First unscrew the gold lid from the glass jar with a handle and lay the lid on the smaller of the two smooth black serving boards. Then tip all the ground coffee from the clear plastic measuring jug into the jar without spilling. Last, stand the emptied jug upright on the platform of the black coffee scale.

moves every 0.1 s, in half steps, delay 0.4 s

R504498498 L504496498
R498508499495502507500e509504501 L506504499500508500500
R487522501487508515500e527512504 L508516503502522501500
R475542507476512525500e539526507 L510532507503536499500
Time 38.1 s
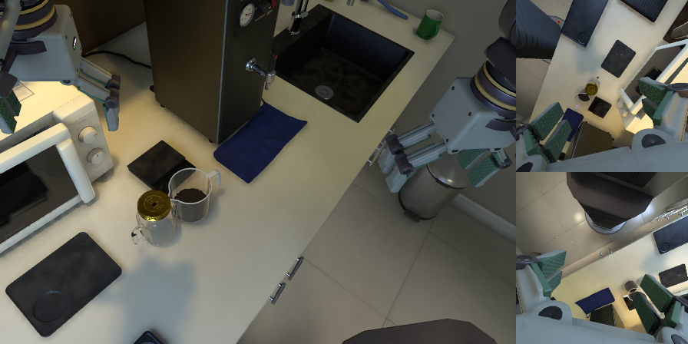C554 R571598324501600499401501485112e659584339 L447599335500600500401500485112e454572239

R466560511467514533500e545556516 L515548510503550499500
R459572513462516537500e542586524 L514558512502556501500
R455574513462516537500 L514562512502556501500
R452576513461514536500 L515562510503556499500
R450578512462512534500 L516562509503556499500
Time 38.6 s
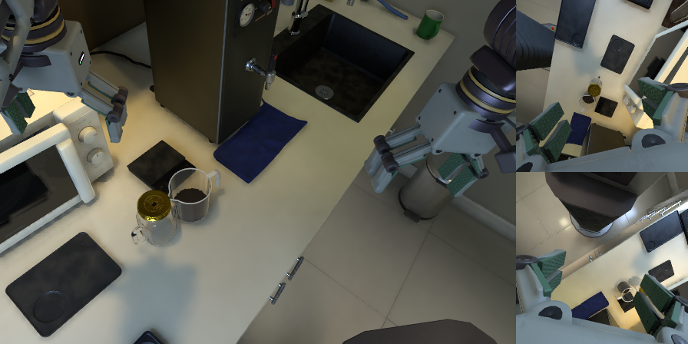C554 R565607325483597484402482494112e667590340 L449606337500600501401500512112e452577239

R449580514461514532500 L516564509502558501500
R454578514464512528500 L515564510502556501500
R454578517465512527500 L515564513502556501500
R454578517463512526500 L517562514502556501500
R454578517463512523500e489594485 L517558514502556501500
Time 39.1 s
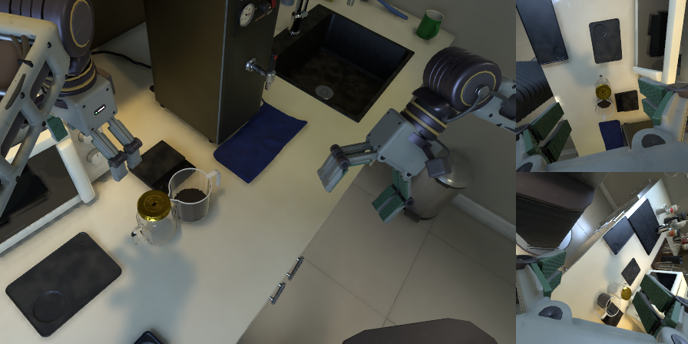C554 R551629329451575456413454519112e674618345 L452625341501600502422499562112e448586240

R454578517465512520500 L517556514502558501500
R457576517466512518500 L519554515502558501500
R459574518465514515500 L519552515502556501500
R461572517466516511500 L520548516502556501500
R464568517468516507500 L520544516500556500500
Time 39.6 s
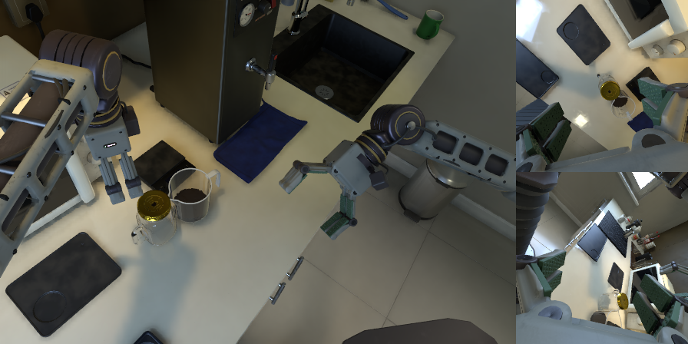C554 R538652335432544442427448545112e672645341 L456643346501600502467498594112e446590244

R467566516469516506500 L520542516500556500500
R470562516471518504500 L519540515500556500500
R472556512471520500500 L517536514500556500500
R475552512472522498500 L517532514500556500500
R478550511475522495500 L517528514500556500500
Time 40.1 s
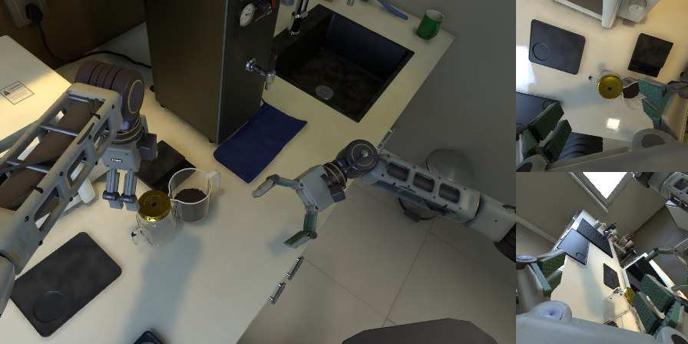C554 R526672340421518442440460569112e665665333 L461658351502600501522499598112e447590251

R480546511475524490500 L514526512500556500500
R483538508476526489500 L512524508498554499500
R486532503482524488500 L509522504498550499500
R490526500486522485500 L508518503500544500500
R494518498489518488500e510488510 L506512499500534500500
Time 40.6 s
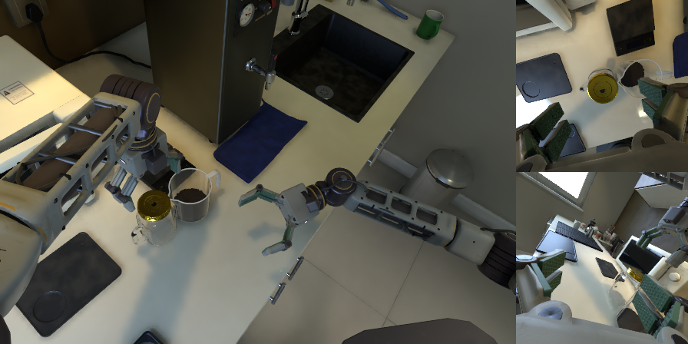C554 R519688344411508456455484588112e662676326 L465668356502600499570500571112e448590259

R498508499493512493500 L504506498498522499500
hold
hold
R502498497
hold
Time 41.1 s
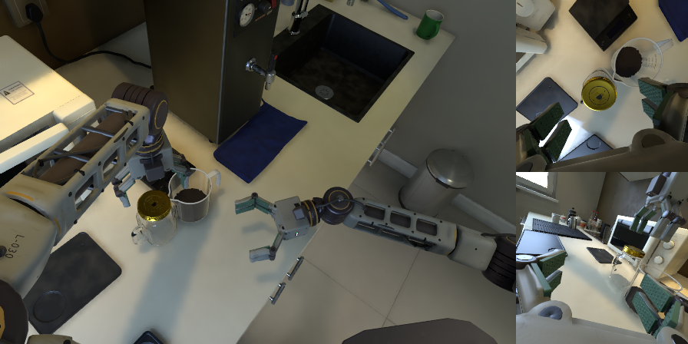C554 R515695344405513472471500596112e665675327 L466673357502600496591500541112e449592262

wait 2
R503494495 L503494495
L506492495
R504494498
L502496497
hold
L501498498502500501485
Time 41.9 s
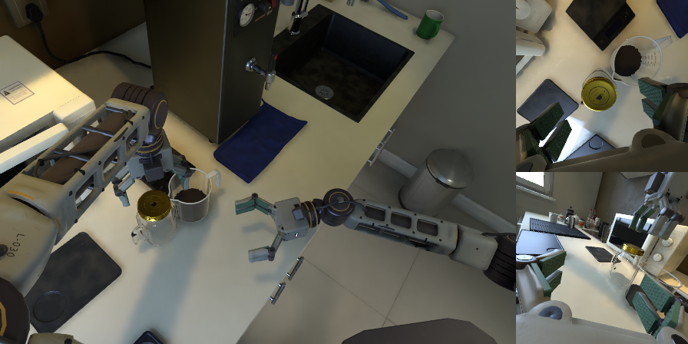C554 R515694344405513472471500596112e665675327 L466673357502600496591500541112e449592262

L501514496
L500538493500500500480
L498552492
L498552492500498500500
L499534494
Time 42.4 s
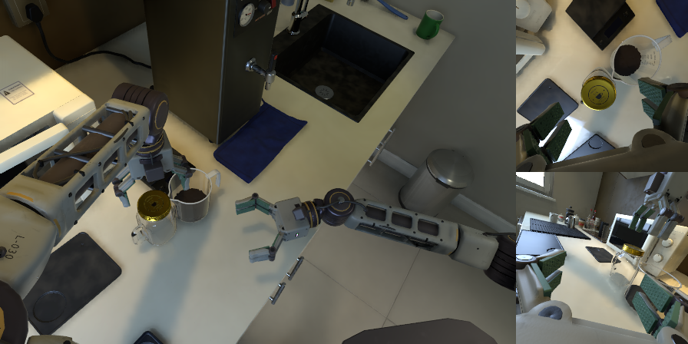C554 R516694344405513472471500596112e665675327 L466673357501600497591500540108e449592262

L502510497
hold
L502496497502500501464
hold
hold
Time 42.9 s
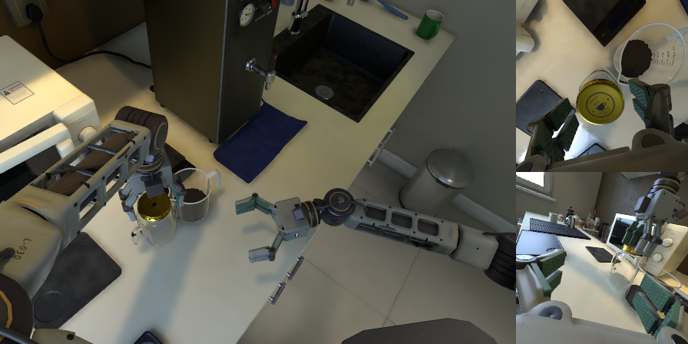C554 R516694344405513472471500596112e665675327 L465686356502600496591500541091e448595263

hold
L504496498
hold
hold
hold
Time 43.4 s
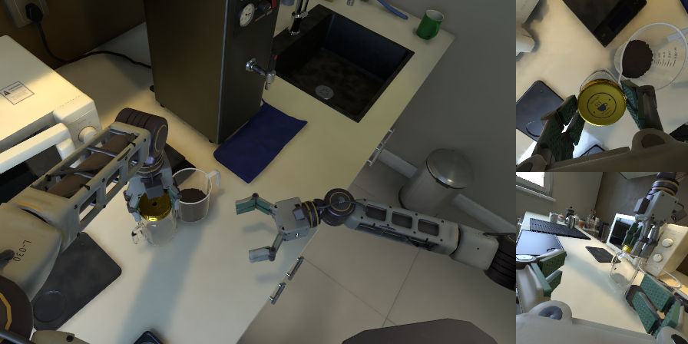C554 R516694344405513472471500596112e665675327 L465686356502600497591500541072e448595263

L508476488
L513454477500504500500
L525440457500518500500
R503496495 L541440433498532499500
L557454428498540499500
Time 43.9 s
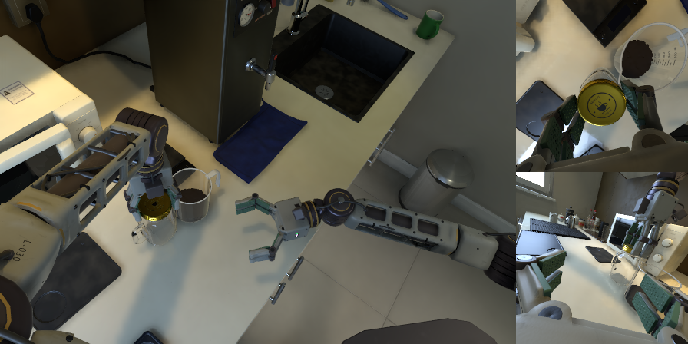C554 R516694344405513472471500596112e665675327 L466684355501600497591500541071e448595262

L570474437498542499500
L583494460497544501500
R500498500 L587506482497544501500
R485500494 L568510496498530499500
R464500485500500500497 L544506499501516498500e508492527
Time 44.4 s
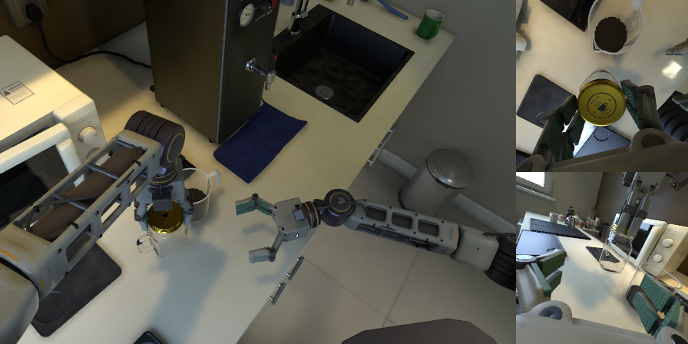C554 R516694344405513472471500596112e665675327 L478673339501600497599500513071e444598247

R444500476501500498507 L521502498
R433502474501502498500
R436502473 L501494496500500500500
R445502477
R456500482
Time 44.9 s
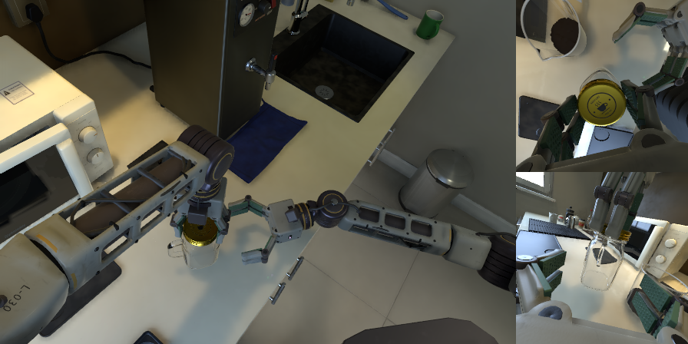C554 R508695342405514471471500596109e658675327 L493676337499600496599500489071e446594253

R469500486500500500460 L504494501
R484498491500500500460
R496496495500500500460
R504496498500502500467
R503496495
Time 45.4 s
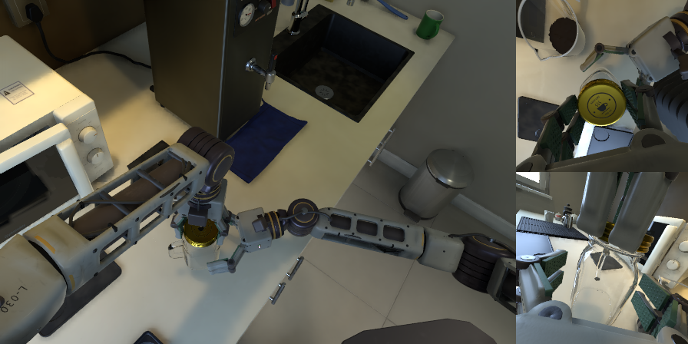C554 R493697336405514472471500596107e644676326 L493676337499600496599500488071e446594254

hold
hold
hold
R503496495502502501500 L504494498502486501500
R503496495502506501500 L505492496502472501500
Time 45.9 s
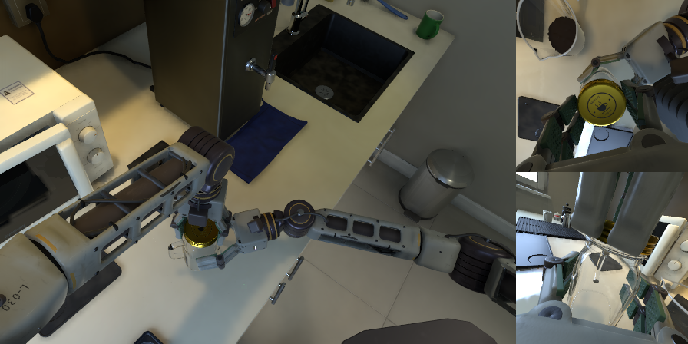C554 R492697336405514472472501596079e644676326 L493676337499600496599500488071e446594254

R502496497502514501500 L504492498502454501500
R501496498502520501500 L504494498501440498500
R503498499500522500500 L503494499501436498500
R503496499502520501500 L503494499501438498500
R501496498502516501500 L504492498500440500500
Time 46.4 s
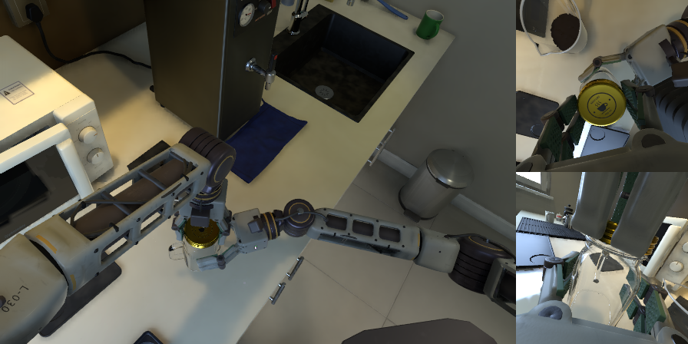C554 R492697336405514472472500596079e644676325 L493676337499600496600501503071e446594253

R502496497502512501500 L502492497500444500500
R502498497502512501500 L502494497500446500500
R502496497502512501500 L501494498500444500500
R502496497502512501500 L504492498500446500500
R504494498502512501500 L504492498501446498500e500504500
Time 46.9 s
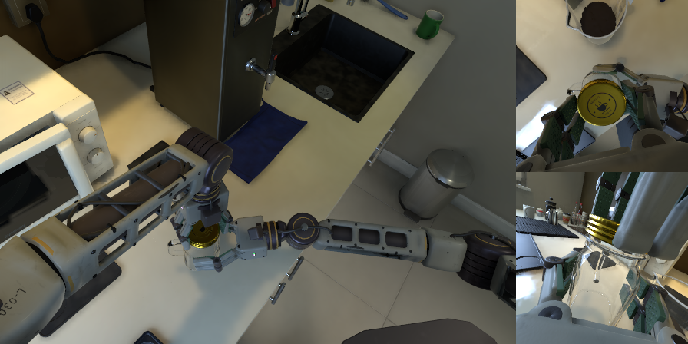C554 R492697336402514488488501599079e648674328 L493675337501600497582501557071e446593252

R504496498502512501500 L504492498499446497500e498506499
R502496497501512503500 L501492498499446497500
R502496497501512503500 L502492497498446499500
R502496497502510501500 L502492497500446500500
R502496497502512501500 L502492497500444500500
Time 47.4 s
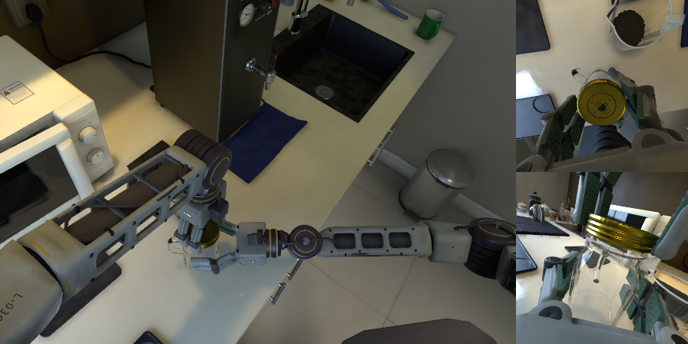C554 R492697336401515500500501600079e648666333 L493675337503600499542500591071e446593251

R502498497501512503500 L502492497498444499500
R502496497501512503500 L502492497500446500500
R504496498502512501500 L504492498501446498500
R504496498502512501500 L501492498499444497500
R503498499501512503500 L501492498499444497500
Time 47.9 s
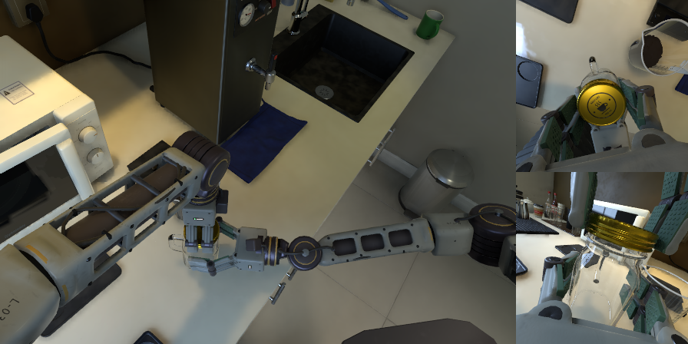C554 R492697336402514511512501599079e646661336 L493675337503600500490500600071e446592250

R501498498501512503500 L502492497500446500500
R504496498501514503500 L504492498500446500500
R504496498501514503500 L504492498498446499500e499502504
R502498497501512503500 L502492497499446497500e501502503
R501498498502512501500 L502492497501446498500
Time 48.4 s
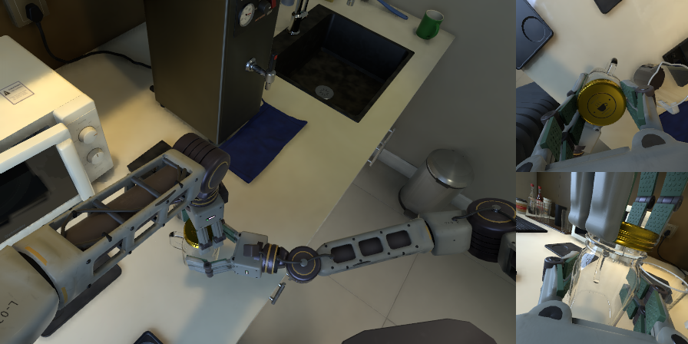C554 R492697336404514523523500597079e643659337 L493675337502600503441499581071e446591249

R501496498501512503500 L502490497501446498500
R502498497499512502500e485506494 L504492498499444497500
R504498498499514502500 L504492498499444497500
R504498498499512502500 L504490498501446498500
R502498497501512503500 L504492498501446498500
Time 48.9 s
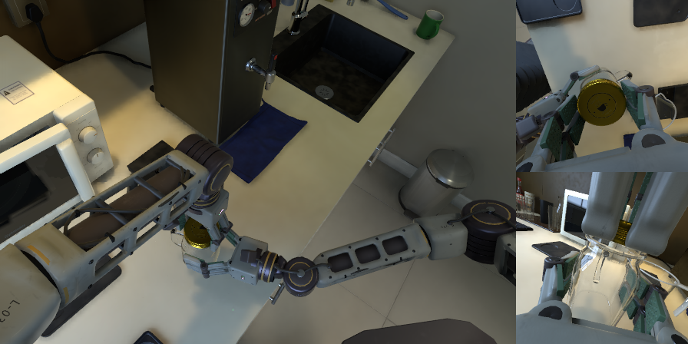C554 R492696336407514534535500594079e641660336 L493675337501600504409499541071e447589249

R501498498499512502500 L504492498501446498500
R501498498499512502500 L502490497501446498500
R501498498499514502500 L504490498501446498500
R501500498499514502500 L504492498501446498500
R502498497499512502500 L504492498501444498500
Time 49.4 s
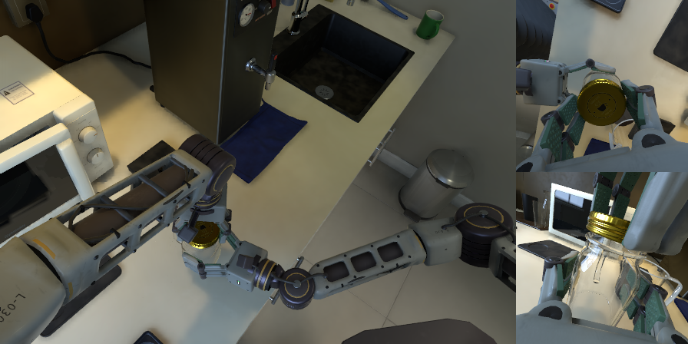C554 R492696336412514545546500589079e637661334 L493675337499600503401499489071e449586250

R501498498499512502500 L503490499501446498500
R501498498499512502500 L503490499501446498500
R502498497499512502500 L504490498501446498500
R502498497499512502500 L504490498503444499500
R502500497499512502500 L503492499503444499500
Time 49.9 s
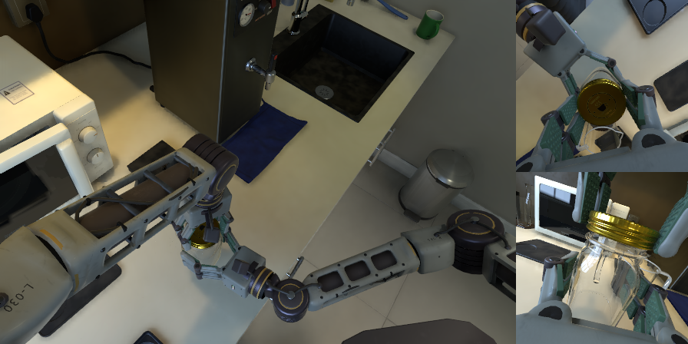C554 R492696336418514556556500583079e634664332 L493675336497600502420499440071e451582252

R502500497499512502500 L503492499503446499500
R501498496499512502500 L503490499503446499500
R501498496499512502500 L503490499503446499500
R502500497500512500500 L503490499503446499500
R502500497500512500500 L503490499503446499500
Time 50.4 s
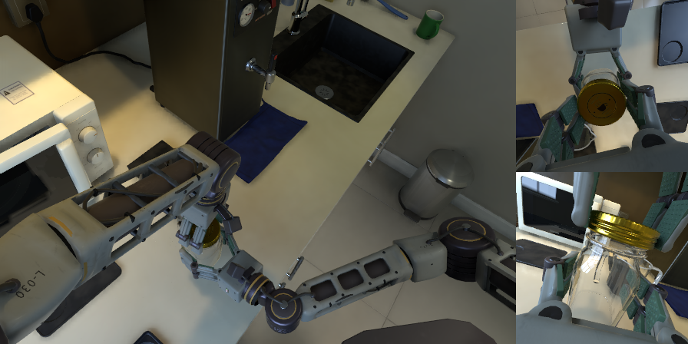C554 R493696336425514565566500576079e630667328 L493675336496600501462499407071e453578254

R501498496499514502500 L503490499503446499500
R501498496499514502500 L503490499503446499500
R502498494500512500500 L503490499503446499500
R503500495500510500500 L503488499503450499500
R501494496499508502500 L501486498500458500500
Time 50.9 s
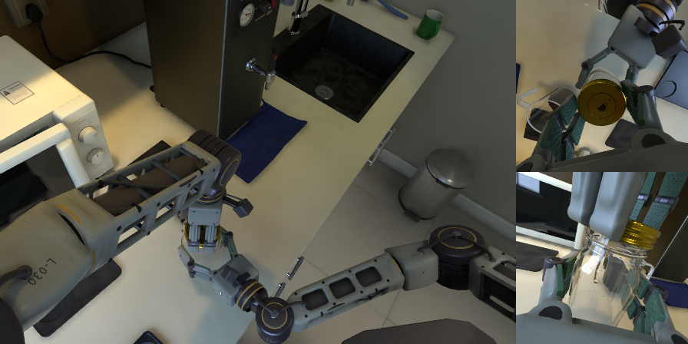C554 R493696337434513574574500567079e625670325 L493674336496600499514499401071e456574255

R501492496502506501500 L502480497500476500500
L502472497
R502494497 L503474495
L505480496
L504488498
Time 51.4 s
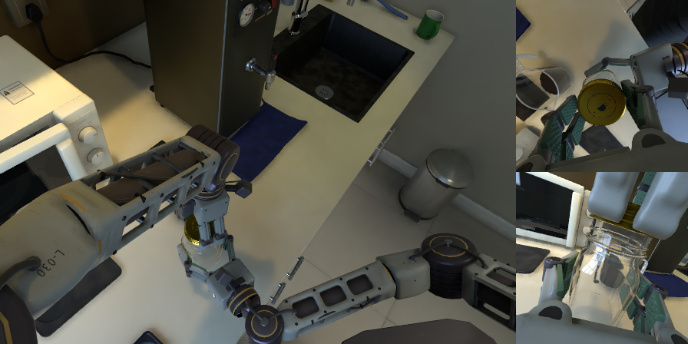C554 R493697336441514579580500560079e621672321 L493672337497600498552500415071e458570255

L501494498
hold
hold
hold
hold
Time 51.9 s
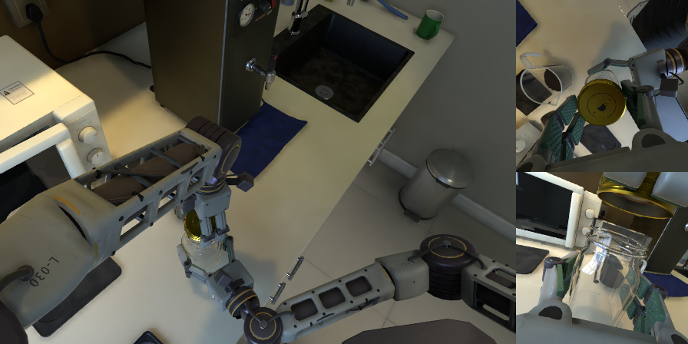C554 R493697336441514580580500559079e621672321 L493668337497600498552500415071e458569253

L504496498
R503494499
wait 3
R506494499 L478494490500508500500
R512494503 L451492483500516500500
R523494509500498500500 L425496478500526500500
R534494514500494500500e536490525 L407502473499534502500
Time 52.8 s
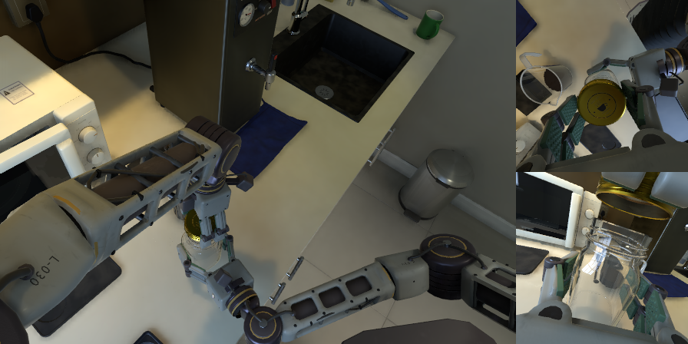C554 R492697337441514580580500559079e621671321 L493668337497600498552500415071e458569253

R547494523502490501500e557482537 L403510472499536502500
R558494532502484501500 L406518472501538503500
R565494542500480500500 L407528473501540503500e484540460
R573494550500478500500 L410536472498542503500e489528473
R575496556502478501500 L414546473498542503500e492524483
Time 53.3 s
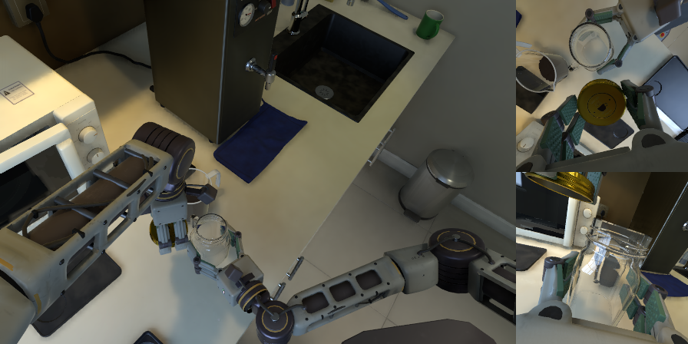C554 R500696340437514577577500563079e630669327 L472669331498600499528500404071e449581238

R575498564502478501500 L418556475501544503500e492526487
R575502571500478500500 L422566476501546503500e490530493
R571504573500478500500 L428570477501546503500e489532502
R567510572502476501500 L438578477499546502500e487540505
R559512570502476501500 L448580481500544500500e484550509
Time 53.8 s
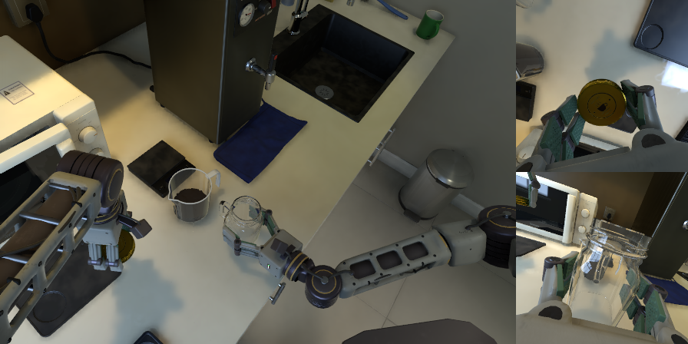C554 R519697354423514562563500578079e658660337 L447681325497600500488500401071e446590229

R548514554500480500500 L461572486502540501500
R534516535500484500500e535538471 L474562489501534503500
R528516526502486501500e528562459 L481556489501528503500
R520518516 L488538492502518501500
R511518505 L498520496
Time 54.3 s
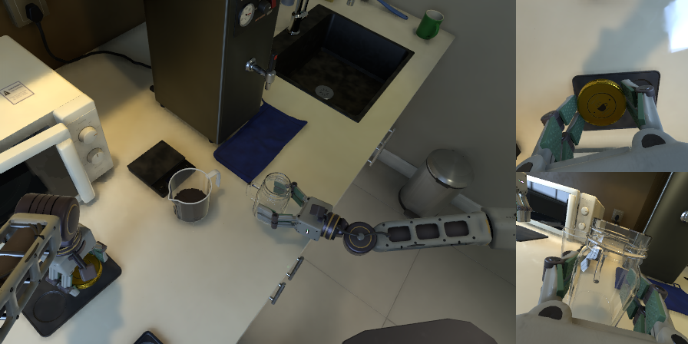C554 R535700373411514544544500590079e680655336 L431703321498600502448500415071e443599230

R504512498 L502512497
R501508498 L502508497
R501500498
R501496498500500500531 L504500498500500500523
hold
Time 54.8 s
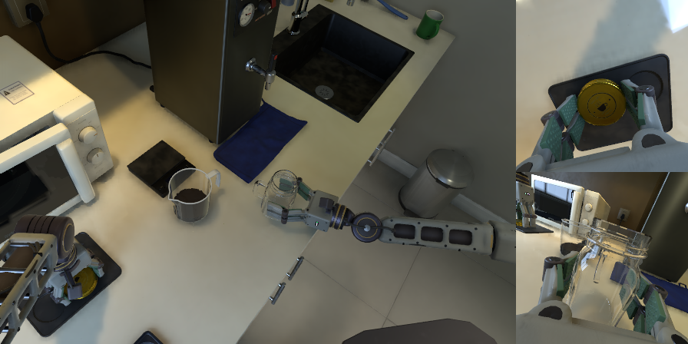C554 R539706377409514538539500592079e684666328 L427713320497600502436500423071e442606230

hold
hold
R504498498
hold
hold
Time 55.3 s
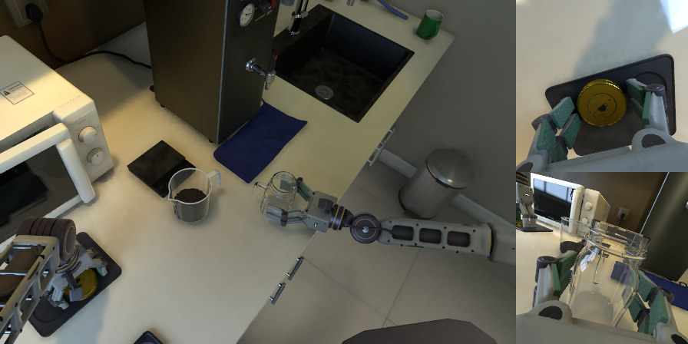C554 R539707377409514538539500592104e684666328 L428715320497600502436500423094e442608231

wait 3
R501498498
hold
hold
R502496497
hold
R507496497 L501494498
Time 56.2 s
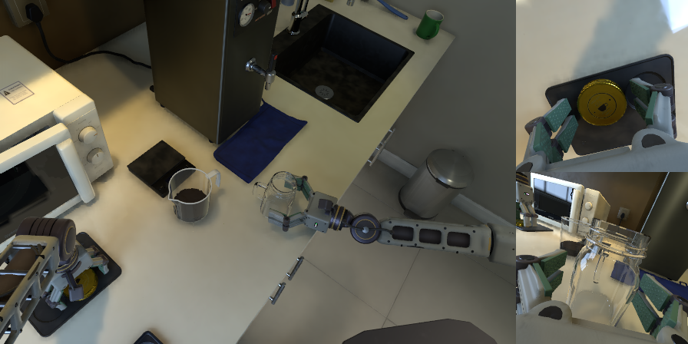C554 R539707377409514538539500592110e684666328 L428715320497600502436500423094e442608231

R524494490 L501482498
R545490480 L504468498
R564486471 L505454496503502499500
R573484468 L507448497506504495500
R553486476 L509454504519514486500
R529488486 L513464509531526480500
R518488491 L520464521538532480500
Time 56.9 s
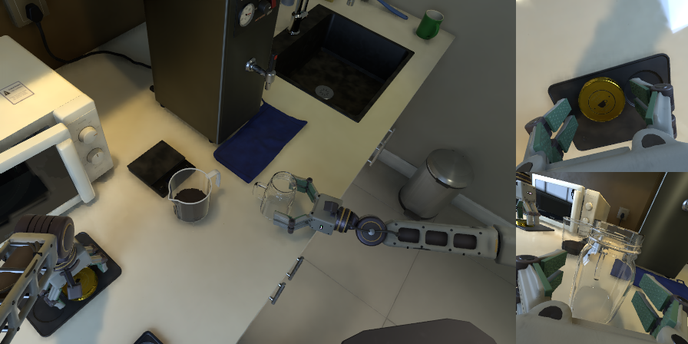C554 R546706374409514539539500592110e693664325 L428710320497600503436500423094e443602230

R522486493 L531460533542534481500
R527480492 L548454550542538485500
R532476493 L564448563540540491495
R531474494 L575448571536538498500
R529472496 L581452577531536504489
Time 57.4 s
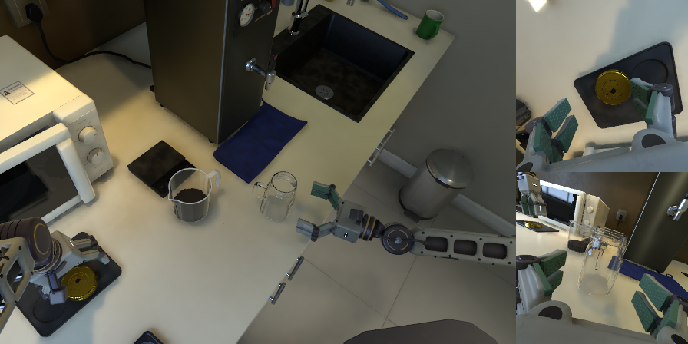C554 R557703370409514538539500592110e702662320 L432699323515595526424528441094e446595222

R528470498 L583456581526532508500
R527470496 L585460580521530512494
R522470496e518480495 L577466572514526515500
R521472498e515482496 L571470566510524514500
R519474496e515488493 L566474560506522516494
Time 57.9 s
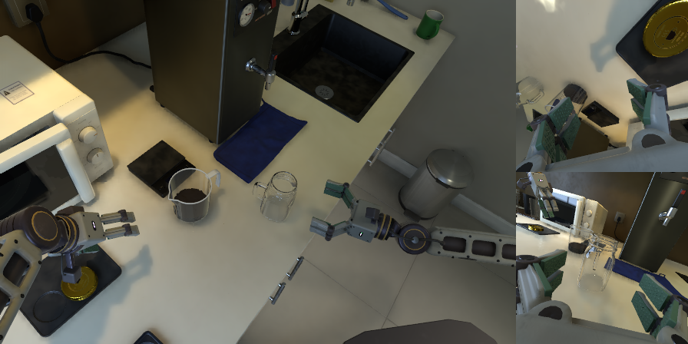C554 R565697368409514538539500592110e710657317 L450686343532582548411543485083e443605222

R518476498e513490492 L562478555503520517500
R516478499e512490493 L558482550500518517500
R516478499e512490493 L556484548499518519493
R517478497e512490493 L558488550496520519500
R517476497e513490492 L558488550493522522500
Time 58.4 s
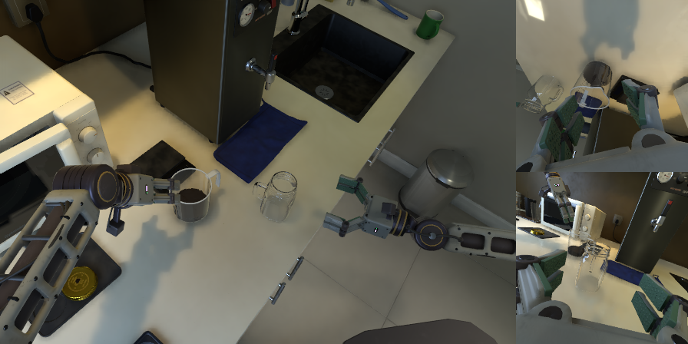C554 R571691368409514538539500592110e715652315 L470679362532582548405530512071e441627236

R517476497e511492491 L559488548491522523494
R518476498e512492489 L558492547487522525500
R519474496e512490489 L557496544482526529500
R520474499e512490489 L555498543479528531500
R518474498e512492489 L551502540473530532500
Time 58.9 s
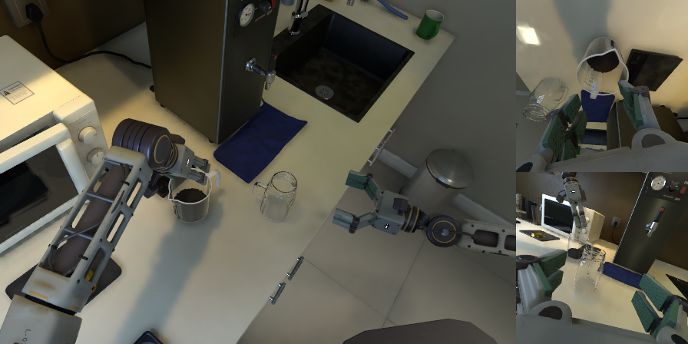C554 R575685368409514538539500592110e719648312 L485676376525589538405514530061e448646261

R517476497e512494489 L543506532467530533500
R515476496e511496488 L535510524465530534503
R515478496e510496490 L523514513464528531500e572464586
R512482496e507500490 L514514505465524527500e562454569
R508484496e505504493 L506514499467520523496e555452557
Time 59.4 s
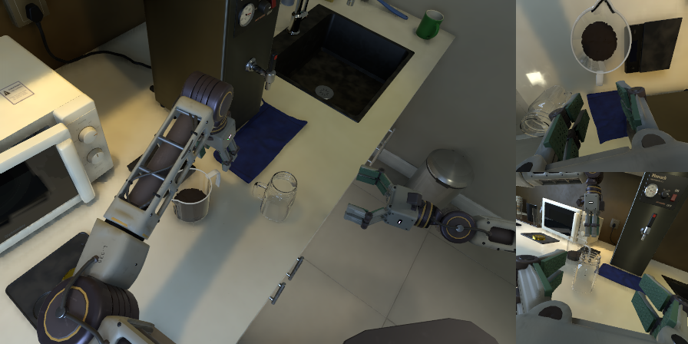C554 R581679369409514538539500592110e724645309 L500676389505599514415497553057e464646292

R506488495e503504495 L499508497473516518500e547458544
R502490497e499506497 L496506495482510512500e533474530
R498492496e496506502 L498500496492504504500
Re495504504
Re495504504
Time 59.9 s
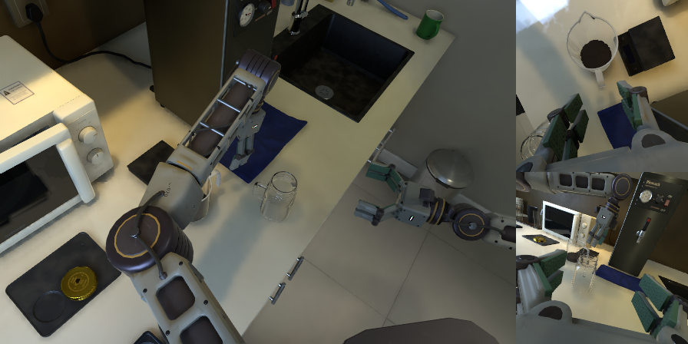C554 R584675368409514538539500592110e726643305 L505680392478596482431498573057e480634310

Re495506504
Re495506504
Re497504505
Re494504505
Re496506502
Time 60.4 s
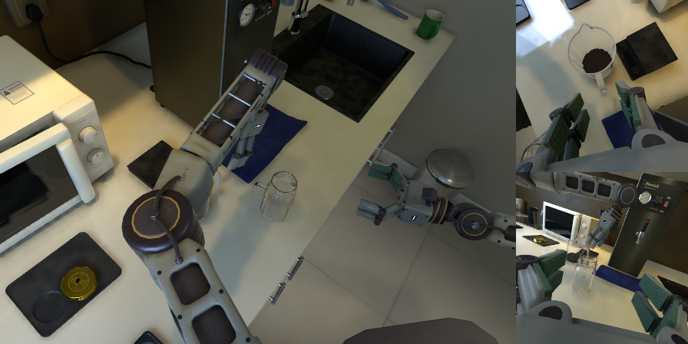C554 R585674368409514538539500592110e727643305 L504681392474594477433500575056e481633311

Re496506502
Re497502505
hold
hold
hold
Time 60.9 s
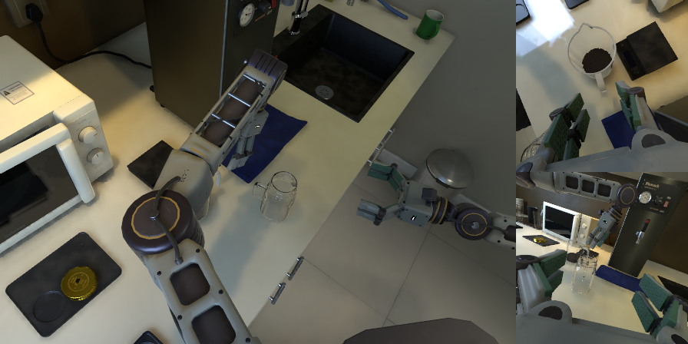C554 R585674368409514538539500592110e727643305 L504681392474594477433500575056e481633311

hold
R495496497 L497500498
hold
hold
hold
L497506493500500500495
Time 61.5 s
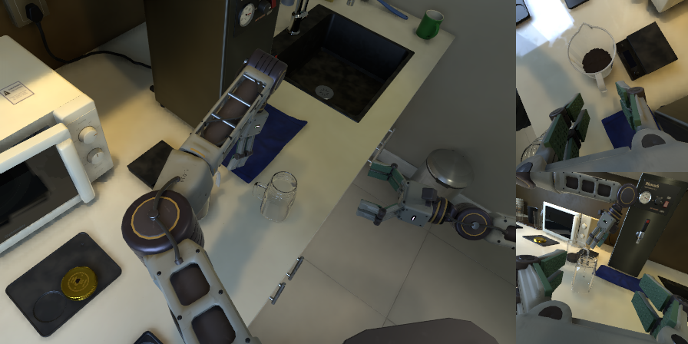C554 R584674368409514538539500592110e726643306 L504681392474594477433500575056e481633311

L492518490500500500486e497498498
L487530487e492492497
L486536485500500500497e492498494
L485542483e491506492
L487540484
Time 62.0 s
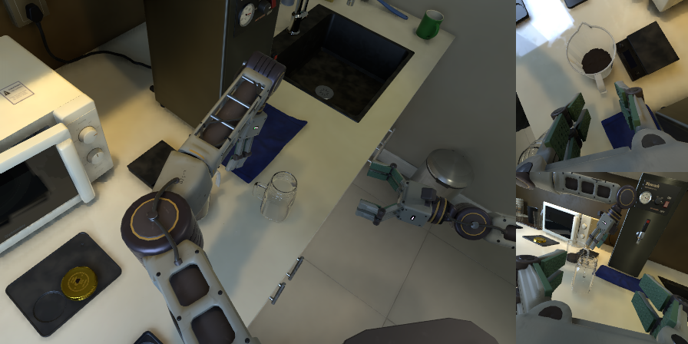C554 R584674368409514538539500592110e726643306 L503684391474594477433500575041e480633310

L487530487
L492520490
L497510493
hold
L499496497500498500500
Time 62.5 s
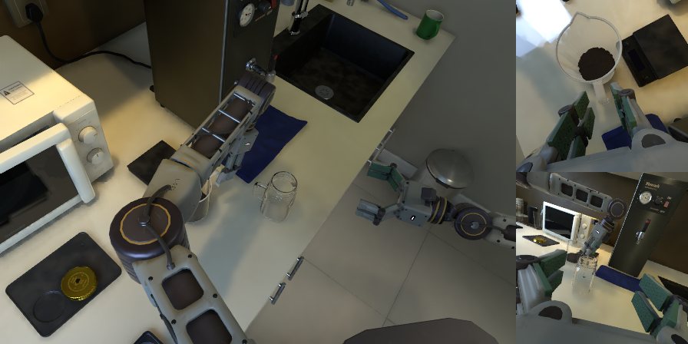C554 R584674368409514538539500592110e726643306 L499695388474594477433500575038e476635307

L499496497500498500462
hold
hold
hold
hold
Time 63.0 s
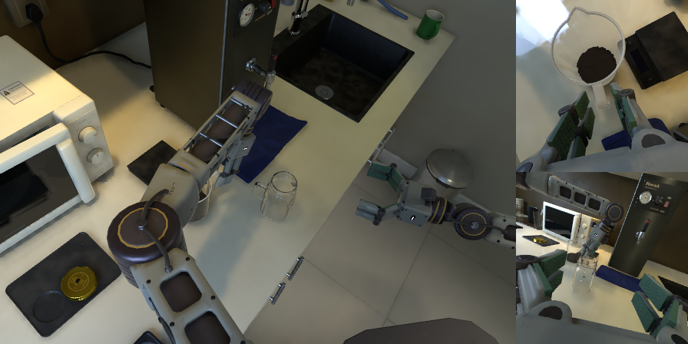C554 R584674368409514538539500592110e726643306 L499696387474594477433500574035e476635307

hold
hold
hold
L499486497
L499474497503500499500
